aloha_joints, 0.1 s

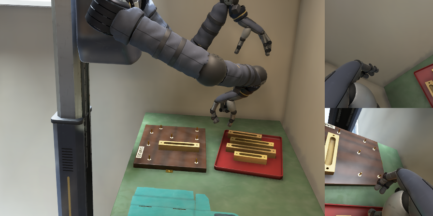R joints 63 4 -88 60 -75 79 83, 440 62 96, 0 -1 -100, -84 54 0, 40, tips 15 19 124, 23 74 125, 7 74 125, -10 40 66, -21 40 60. L joints 36 11 -5 117 12 -115 11, 542 223 331, 0 0 -100, -100 0 0, 96, tips 15 12 123, 21 -106 124, 4 -106 125, -13 -107 122, -28 -104 102. Torso joints 815. Camera 318 -1409 683, -7 93 -35, 100 8 4
[0.627, 0.198, -0.094, 2.047, 0.216, -2.001, 0.191, 1.00, 0.015, 0.012, 0.123, 0.021, -0.106, 0.124, 0.004, -0.106, 0.125, -0.013, -0.107, 0.122, -0.028, -0.104, 0.102, 1.107, 0.069, -1.542, 1.054, -1.317, 1.384, 1.453, 0.41, 0.015, 0.019, 0.124, 0.023, 0.074, 0.125, 0.007, 0.074, 0.125, -0.010, 0.040, 0.066, -0.021, 0.040, 0.060, 0.815]

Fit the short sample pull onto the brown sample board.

[0.627, 0.198, -0.095, 2.047, 0.215, -2.001, 0.191, 1.00, 0.015, 0.012, 0.123, 0.021, -0.106, 0.124, 0.004, -0.106, 0.125, -0.013, -0.107, 0.122, -0.028, -0.104, 0.102, 1.095, 0.104, -1.515, 1.080, -1.334, 1.241, 1.641, 0.41, 0.015, 0.020, 0.124, 0.023, 0.073, 0.125, 0.007, 0.074, 0.125, -0.010, 0.040, 0.066, -0.022, 0.040, 0.059, 0.815]
